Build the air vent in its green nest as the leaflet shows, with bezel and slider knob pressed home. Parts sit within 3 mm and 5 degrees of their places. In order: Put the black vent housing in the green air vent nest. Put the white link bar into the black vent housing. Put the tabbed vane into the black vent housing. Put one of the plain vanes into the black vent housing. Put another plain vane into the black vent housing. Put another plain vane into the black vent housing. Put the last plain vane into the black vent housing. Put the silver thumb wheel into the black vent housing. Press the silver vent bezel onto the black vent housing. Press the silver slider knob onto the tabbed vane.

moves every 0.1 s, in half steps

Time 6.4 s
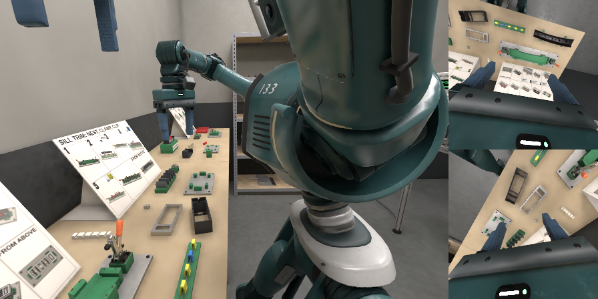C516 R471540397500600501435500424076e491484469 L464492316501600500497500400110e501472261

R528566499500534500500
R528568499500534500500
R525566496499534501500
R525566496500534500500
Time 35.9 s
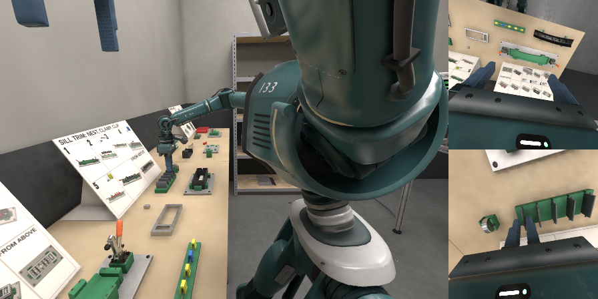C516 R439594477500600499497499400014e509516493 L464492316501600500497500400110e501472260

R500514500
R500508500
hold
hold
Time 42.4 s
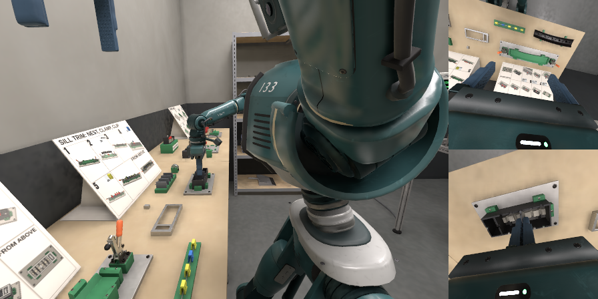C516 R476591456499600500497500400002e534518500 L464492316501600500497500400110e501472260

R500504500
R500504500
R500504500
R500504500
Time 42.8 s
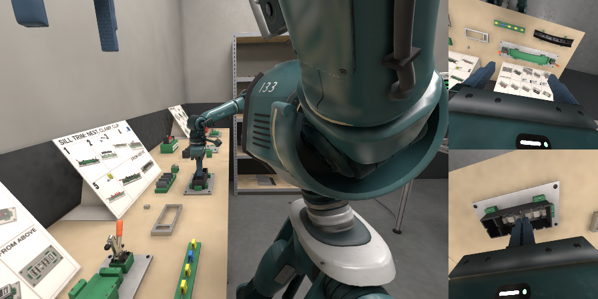C516 R476592456500600500497500400002e534518500 L464492316501600500497500400110e501472260

hold
R500502500
R500504500
R500504500
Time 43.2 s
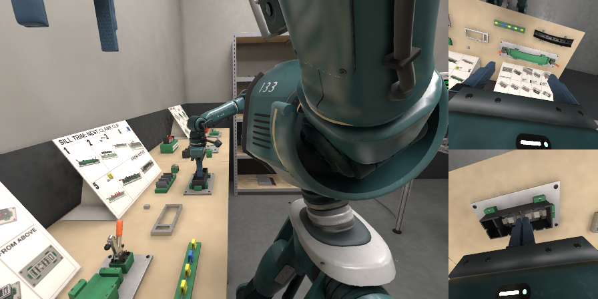C516 R476592455500600500497500400002e534518500 L464492316501600500497500400110e501472260

hold
hold
R500502500500500500515
R500502500500500500511
hold
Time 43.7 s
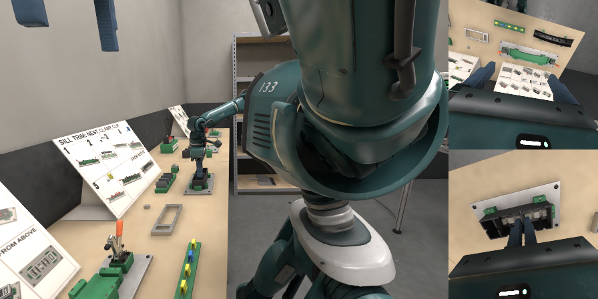C516 R476593455500600500497500400011e534518500 L464492316501600500497500400110e501472260

hold
hold
hold
R500492500
R500484500
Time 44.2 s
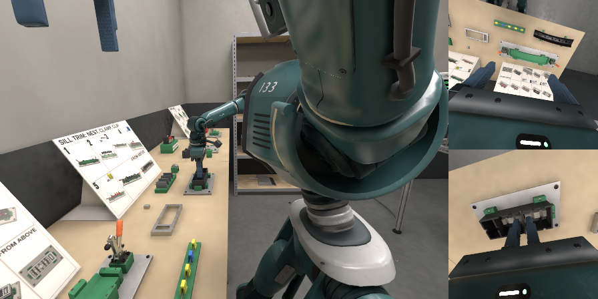C516 R476592456500600500497500400013e534518500 L464492316501600500497500400110e501472260

R500476500
R500472500
R500476500
R496482502
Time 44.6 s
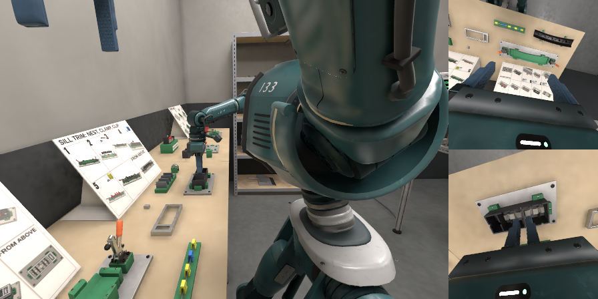C516 R476587456500600500497500400013e535518500 L464492316501600500497500400110e501472260

R485486505
R469490510
R451492518e466484496 Le500500500
R439494523e454480491
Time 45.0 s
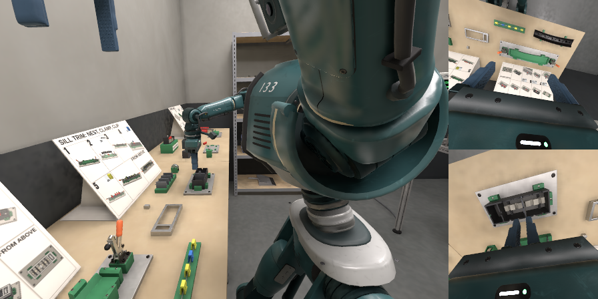C516 R470584458500600500497500400013e531516500 L464492316501600500497500400110e501472260

R430498526
R431504529
R431506529
R431506529
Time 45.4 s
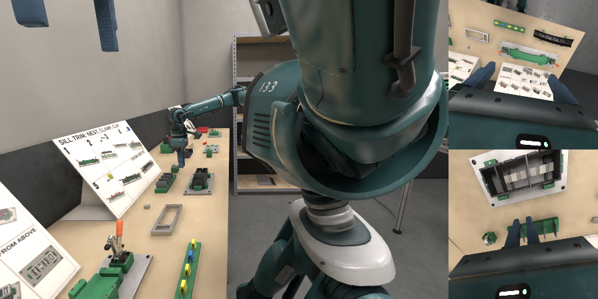C516 R454585464500600500497500400013e520513497 L464492316500600500497500400110e501472260

R432512524
R436516520
R452522511
R469524504e468502485
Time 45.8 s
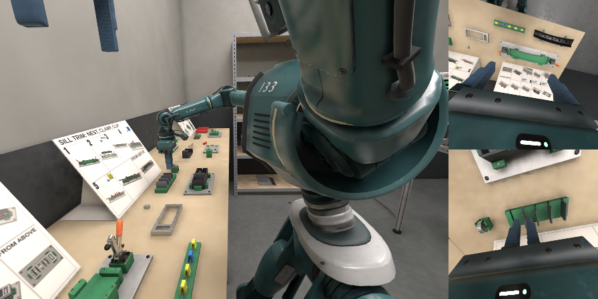C516 R441588468500600500497500400013e509513493 L464492316501600500497500400110e501472260

R485522502e485500492
R494520500e493502496
R501520499
R501518499
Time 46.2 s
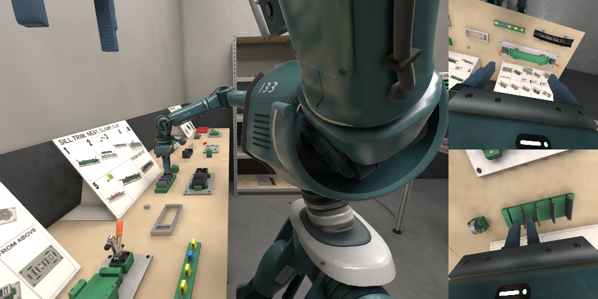C516 R439593468500600500497500400013e507514491 L464492316501600500497500400110e501472260

R500512500
hold
hold
hold
R500500500499500501497
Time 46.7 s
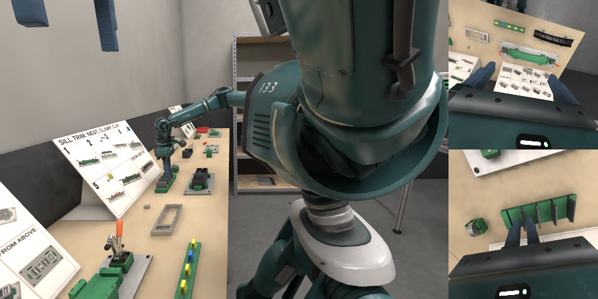C516 R439594468500600500497500400013e506514491 L464492316501600500497500400110e501472260

R500502500499500501497
R500502500499500499497
R500500500
R500500500500500500497
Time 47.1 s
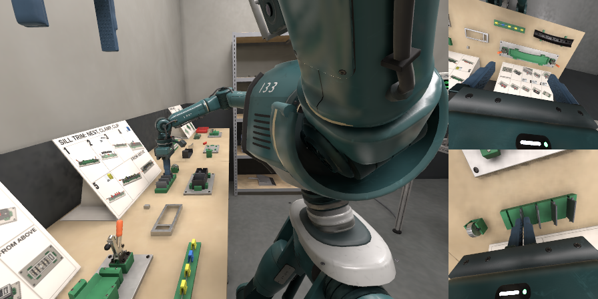C516 R439595468500600499497499400005e506515491 L464492316501600500497500400110e501472260

hold
hold
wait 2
R500494500500500500506
R500488500
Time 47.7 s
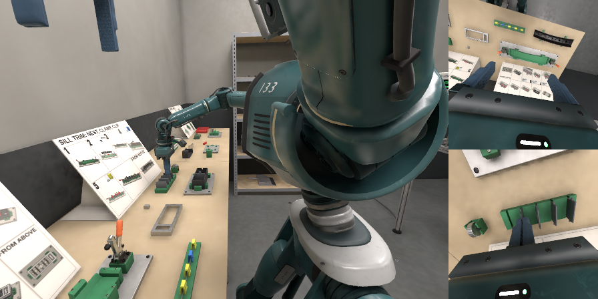C516 R439594468499600499497499400002e507514491 L464492316501600500497500400110e501472260

R500482500
R500478500
R500480500
R500484500
